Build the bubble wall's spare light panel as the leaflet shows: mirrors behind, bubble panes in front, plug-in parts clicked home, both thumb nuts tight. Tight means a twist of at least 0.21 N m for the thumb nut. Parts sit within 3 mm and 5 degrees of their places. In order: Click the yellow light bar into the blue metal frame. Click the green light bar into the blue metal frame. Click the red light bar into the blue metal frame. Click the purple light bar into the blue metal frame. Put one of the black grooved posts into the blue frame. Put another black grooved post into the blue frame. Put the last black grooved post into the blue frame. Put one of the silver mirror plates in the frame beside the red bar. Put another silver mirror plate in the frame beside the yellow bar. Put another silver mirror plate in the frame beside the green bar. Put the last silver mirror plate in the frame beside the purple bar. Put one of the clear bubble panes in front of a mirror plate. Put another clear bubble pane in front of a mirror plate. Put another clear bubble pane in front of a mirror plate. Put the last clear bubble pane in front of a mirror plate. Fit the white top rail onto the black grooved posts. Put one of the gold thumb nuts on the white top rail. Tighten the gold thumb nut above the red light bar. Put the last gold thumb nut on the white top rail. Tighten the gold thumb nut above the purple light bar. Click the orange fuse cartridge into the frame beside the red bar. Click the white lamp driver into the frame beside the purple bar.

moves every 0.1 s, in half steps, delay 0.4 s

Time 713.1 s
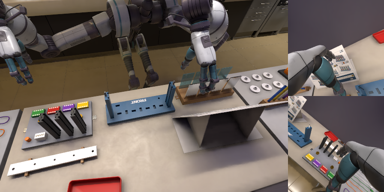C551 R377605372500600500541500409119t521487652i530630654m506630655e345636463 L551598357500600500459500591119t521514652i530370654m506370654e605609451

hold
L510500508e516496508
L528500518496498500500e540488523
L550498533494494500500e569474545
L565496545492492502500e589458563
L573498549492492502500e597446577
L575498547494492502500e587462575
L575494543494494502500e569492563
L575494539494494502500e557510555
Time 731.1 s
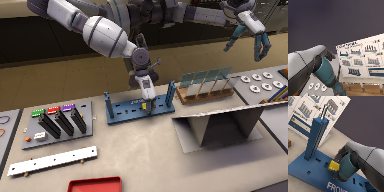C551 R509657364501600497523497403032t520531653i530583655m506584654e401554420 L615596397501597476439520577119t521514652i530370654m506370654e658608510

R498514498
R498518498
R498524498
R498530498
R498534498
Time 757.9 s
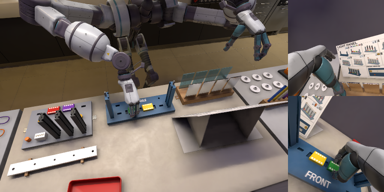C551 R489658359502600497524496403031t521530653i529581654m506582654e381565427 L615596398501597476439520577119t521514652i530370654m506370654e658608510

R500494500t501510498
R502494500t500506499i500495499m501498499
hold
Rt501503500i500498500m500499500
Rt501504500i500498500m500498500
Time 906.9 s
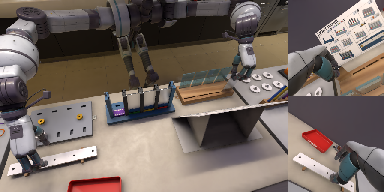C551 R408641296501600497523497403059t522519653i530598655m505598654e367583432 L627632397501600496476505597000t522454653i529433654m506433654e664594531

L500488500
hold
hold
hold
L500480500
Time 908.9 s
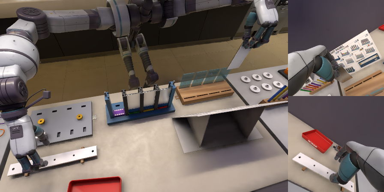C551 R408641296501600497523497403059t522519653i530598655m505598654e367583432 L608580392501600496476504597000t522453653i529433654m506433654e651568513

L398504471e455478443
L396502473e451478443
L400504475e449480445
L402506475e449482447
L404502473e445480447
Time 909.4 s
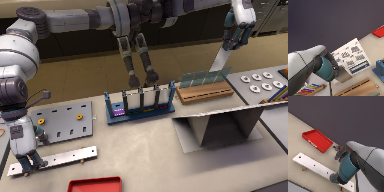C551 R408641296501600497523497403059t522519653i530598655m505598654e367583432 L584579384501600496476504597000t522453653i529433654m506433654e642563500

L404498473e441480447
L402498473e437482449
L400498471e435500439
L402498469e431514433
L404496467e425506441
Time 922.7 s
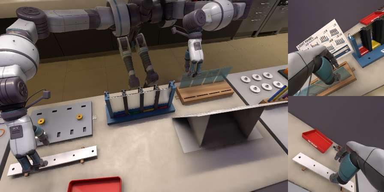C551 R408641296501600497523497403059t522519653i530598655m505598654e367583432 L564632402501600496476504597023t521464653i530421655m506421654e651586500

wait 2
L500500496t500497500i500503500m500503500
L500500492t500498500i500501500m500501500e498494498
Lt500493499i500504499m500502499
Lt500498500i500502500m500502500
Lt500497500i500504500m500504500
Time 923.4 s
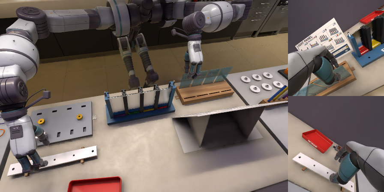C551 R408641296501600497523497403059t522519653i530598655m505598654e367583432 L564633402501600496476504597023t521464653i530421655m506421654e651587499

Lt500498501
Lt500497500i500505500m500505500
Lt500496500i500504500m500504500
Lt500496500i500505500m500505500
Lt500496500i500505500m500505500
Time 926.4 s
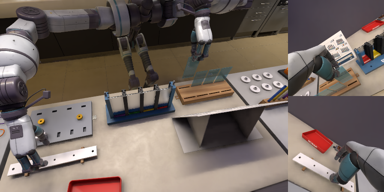C551 R408641296501600497523497403059t522519653i530598655m505598654e367583432 L564601401501600496476504597000t522453653i530433654m506432654e646570501

L428458477e447462453
L424470473e443464451
L422482469e441472449
L420490467e439476447
L420498465e439482449
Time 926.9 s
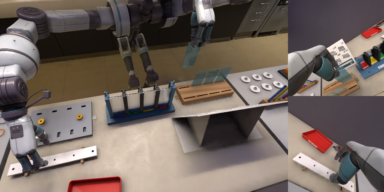C551 R408641296501600497523497403059t522519653i530598655m505598654e367583432 L554583398501600496476504597000t522453653i530433654m506432654e635559492

L422500465e439484451
L422502465e437488453
L422498463498500500500e433488455
L423502459e431492455
L425504459e431492457
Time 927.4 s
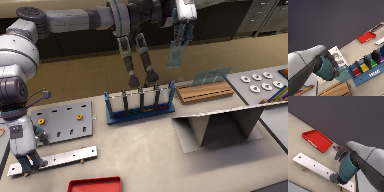C551 R408640296501600497523497403059t522519653i530598655m505598654e367583432 L535579390501600496476504597000t522453653i530433654m506432654e622554481

L425506459e431494461
L427504459e428496463
L425500459e424496465
L423496461e422496467
L420498463e420498469
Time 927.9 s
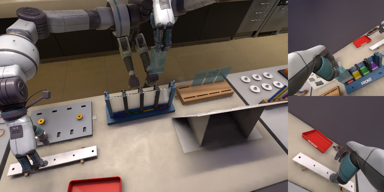C551 R408641296501600497523497403059t522519653i530598655m505598654e367583432 L512580378501600496476504597000t522453653i530433654m506432654e599550466

L422500465e418500473
L422500463e418502477
L424500463e416504479
L432502467e424504483
L442510473e438508485
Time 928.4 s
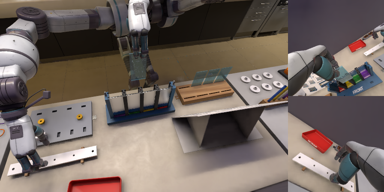C551 R408641296501600497523497403059t522519653i530598655m505598654e367583432 L491580367501600497476504597000t522453653i530433654m506432654e577550457

L458514483
L474520492
L488518498
L494514500
L496510500
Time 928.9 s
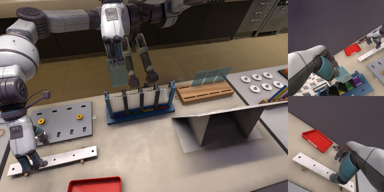C551 R408641296501600497523497403059t522519653i530598655m505598654e367583432 L473581358501600497476504597000t522453653i530433654m506432654e558552452

L498508500
L500506502
L500504500
hold
L500500500
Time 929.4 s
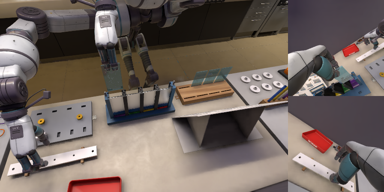C551 R408641296501600497523497403059t522519653i530598655m505598654e367583432 L470585358501600496476504597000t522453653i530433654m506432654e557553451

hold
hold
hold
L498506500
L498510500498502500500t502487496m500504499
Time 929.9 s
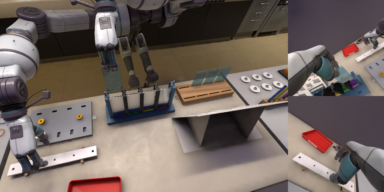C551 R408641296501600497523497403059t522519653i530598655m505598654e367583432 L470586358501600496476504597000t522453653i530433654m506432654e557554451

L498512500
L498508500498500500500
L498506502
hold
hold
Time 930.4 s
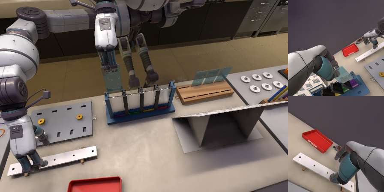C551 R408641296501600497523497403059t522519653i530598655m505598654e367583432 L469587358501600495477505597000t522453653i530433654m506432654e558555451

hold
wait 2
L500498500498502498500
hold
hold
L502500500
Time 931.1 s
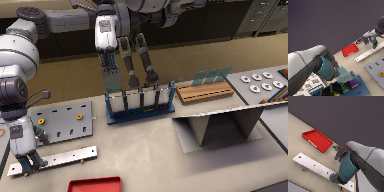C551 R408641296501600497523497403059t522519653i530598655m505598654e367583432 L469588358501600494477506597000t522453653i530433654m506432655e558555450

hold
hold
hold
hold
L502500500
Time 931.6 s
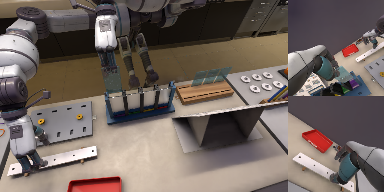C551 R408641296501600497523497403059t522519653i530598655m505598654e367583432 L469588358502600493478507597000t522453653i530433654m506432655e558555451

L504500500
L504500500
L502502500
L502504502
L500504502
L500504502
L500506502
L500506500
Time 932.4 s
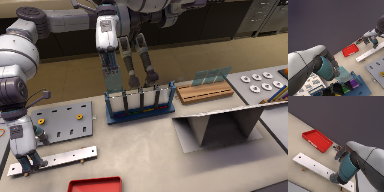C551 R408641296501600497523497403059t522519653i530598655m505598654e367583432 L470589358502600493478507597000t522453653i530433654m506432655e559555451

L500506500
L500506500e500496502
hold
L500500500
hold
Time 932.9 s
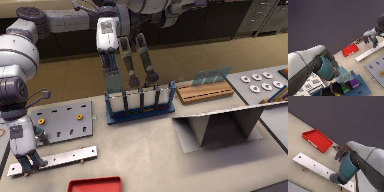C551 R408641296501600497523497403059t522519653i530598655m505598654e367583432 L470590358502600493478507597000t522453653i530433654m506432655e560555450

hold
L500506500
L500516500500500498500
L500528502
L500538502
L500540502498500498500
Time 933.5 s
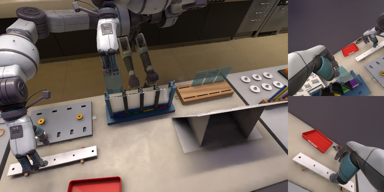C551 R408641296501600497523497403059t522519653i530598655m505598654e367583432 L470591358502600493478507597000t522453653i530433654m506432655e560555451

L500538502496500498500e508508498
L498540504492500498500e510504500
L500544504486500496500e514510498
L502544504482500494500e518524490
L502544502480500496500e520536486
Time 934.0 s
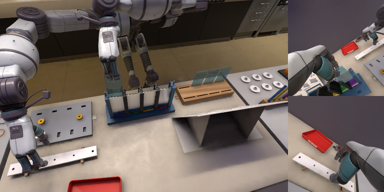C551 R408641296501600497523497403059t522519653i530598655m505598654e367583432 L470600359503600492478508597000t522453653i530433654m506432655e561558449

L502546502480500496500e516532488
L500546504480500494500e512538488
L500540504478500494500e510542486
L502540504480500496500e508536488
L502532502484500496500t501488496i500510496m500505497e504528490
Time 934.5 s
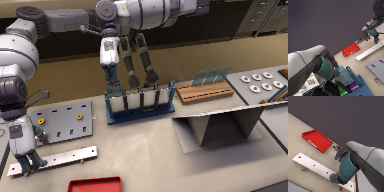C551 R408640296501600497523497403059t522519653i530598655m505598654e367583432 L469609359506598479478522595000t522452653i530432655m506432655e565563447

L500528502490500496500e502530490
L500522502494498498500e502532490
L500516500e502532490
L502510498
L500508498
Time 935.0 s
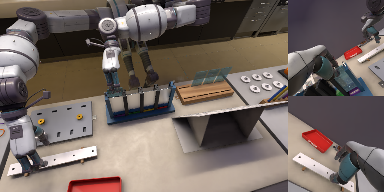C551 R408641296501600497523497403059t522519653i530598655m505598654e367584432 L469619359510592463480539590000t522452653i530431655m506431655e567572444

L500506500
hold
hold
hold
hold
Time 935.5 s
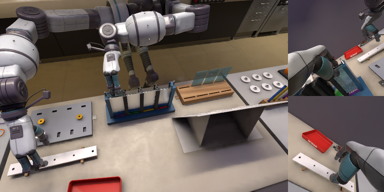C551 R408641296501600497523497403059t522519653i530598655m505598654e367583432 L469623359511591461480541589000t522452653i530431655m506431655e567578442

hold
hold
L502504498t500489496m501507496
L502506498
L502508498
L500508500
L502508500
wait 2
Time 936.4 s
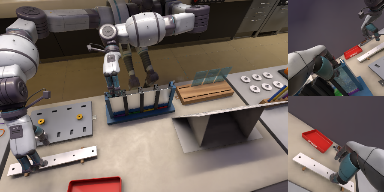C551 R408641296501600497523497403059t522519653i530598655m505598654e367583432 L469624359511591460480541589001t522452653i530432655m506431655e567579442

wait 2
L502502500
L502500500t500492498i499508497m500505498
Lt500497499i500503499m500502499
L502500500t500501500i500499500m500499500
hold
Lt500501500i500499500m500499500
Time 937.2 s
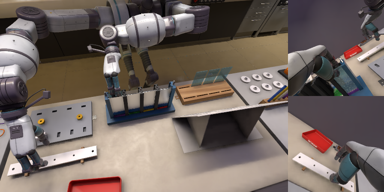C551 R408641296501600497523497403059t522519653i530598655m505598654e367583432 L469625359511591460480541589001t522452653i530431655m506431655e567579442

L500500500
Lt500502500i500498500m500497500
hold
Lt500502500m500497500
Lt500501500m500497500
Lt500499500
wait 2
L500488498504500502500
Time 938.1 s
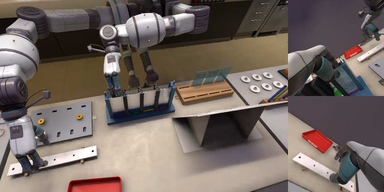C551 R408641296501600497523497403059t522519653i530598655m505598654e367583432 L469625359512591460480541589008t522456653i530428655m506427654e567579442

L502474498508500502500
L504458496514500504500t500501500i500498500e500480506
L506446496518500506500m500501500e500474508
L516442502518500506500t499502500
L530450508518500504500t499503500m500499500e522468514
L550468517516500504500t499506500i499496499m500495500e544470519
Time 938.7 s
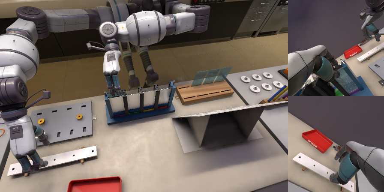C551 R408641296501600497523497403059t522519653i530598655m505598654e367583432 L470622359510593464479537590008t522455653i530428655m506425654e568579442

L566482525512500504500t500506500i499495499m500494500e566486521
L578494529508500502500e576500521
L582498529506500502500e578504523
L582498531506500502500e580502527
L582500533508500502500e578506529
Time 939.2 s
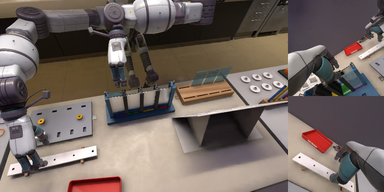C551 R408641296501600497523497403059t522519653i530598655m505598654e367583432 L478610362506598479478522595016t521460653i530424654m506423654e573571446

L582498531508498502500e574506531
L582500531508498500500e572506533
L580498531508500500500e570506535
L578500531508500502500e568510537
L578502531508500502500e565512539
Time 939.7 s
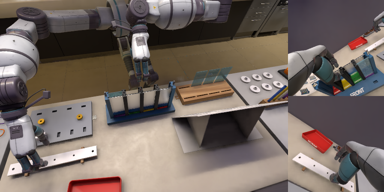C551 R408641296501600497523497403059t522519653i530598655m505598654e367583432 L500609371504599484477516596022t522463653i530421654m506420654e594572453

L580502529508500500500e565510543
L580500529506498500500e561508545
L580500531506498502500e561512547
L578502533506500502500e561514549
L580506535506500500500e561514553
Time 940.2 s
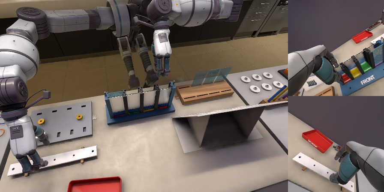C551 R408641296501600497523497403059t522519653i530598655m505598654e367583432 L521609380502600490477510597022t522463653i530421654m506420654e614574463

L580516537e561520557
L580520535e561522561
L578520529502500500500e557524561
L578520525e553524561
L580526527e551528563
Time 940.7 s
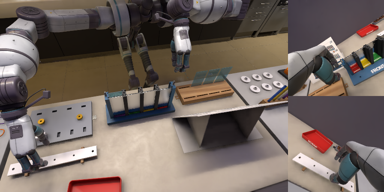C551 R408641296501600497523497403059t522519653i530598655m505598654e367583432 L545611390501600495476505597022t522463653i530421654m506420654e635579480

L580524529e549526567
L578530533e547530569
L574530531e543530569
L564532527e535528560
L552536521e527524550
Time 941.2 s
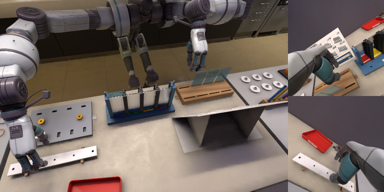C551 R408641296501600497523497403059t522519653i530598655m505598654e367583432 L567617398501600495476505597022t522463653i530421654m506420654e649586497

L534536514
L520540508
L510536504
L502528502
L500518502
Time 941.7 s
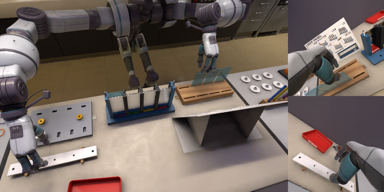C551 R408641296501600497523497403059t522519653i530598655m505598654e367583432 L582626405501600495476505597022t522463653i530421654m506420654e658593513

L500510500
L500504500
L502502500
hold
hold
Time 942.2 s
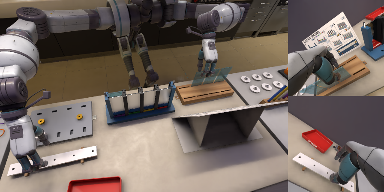C551 R408641296501600497523497403059t522519653i530598655m505598654e367583432 L583633406501600496476505597022t522463653i530421654m506420654e659597514

hold
Lt500497500i500502500m500503500
L498500498i500503500m500504500
Lt500499500i500499500m499500500
Lt500495499i500502499m500501499
Lt500499500i500502500m500501500
Lt500498500i500502500
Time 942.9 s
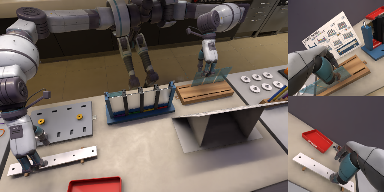C551 R408641296501600497523497403059t522519653i530598655m505598654e367583432 L584633406501600496476505597018t522461653i530422654m506422654e659597514

Lt500494498i500504499m500503499
Lt500501500i500499500m500501500
Lt499499501i500502501m500503500
Lm500503501
Lt500498501i500503501m500504501
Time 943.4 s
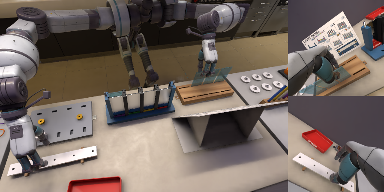C551 R408641296501600497523497403059t522519653i530598655m505598654e367583432 L583633406501600496476505597012t522457652i529425654m506424654e659597514

Lt500496500i500505500m500505500
Lt500495500i500506500m500505500
Lt500495500i500506500m500506500
Lt500499500m500501500
Lt501494497i500504498m500502498
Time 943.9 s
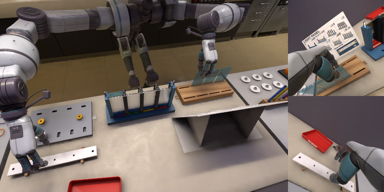C551 R408641296501600497523497403059t522519653i530598655m505598654e367583432 L583633406501600496476504597008t521456653i529427655m506428655e659597514

Lt501488496i500506497m500503498
Lt502485494i500508496m500504497
Lt501486496
Lm500505498
Lt501487496
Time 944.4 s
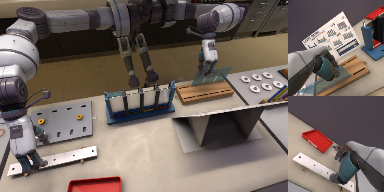C551 R408641296501600497523497403059t522519653i530598655m505598654e367583432 L583633406501600496476504597001t521453653i530432655m506432654e659597514

hold
hold
L500494500
L500488500
L500480500
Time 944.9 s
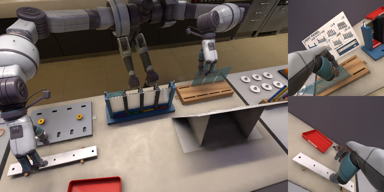C551 R408641296501600497523497403059t522519653i530598655m505598654e367583432 L583633406501600496476504597000t521452653i530432654m505432654e659597514

L500472500
L500462500e496478498
L502452502e494472500
L500438502e494470498
L498426502e492468494
L496422500e490464492
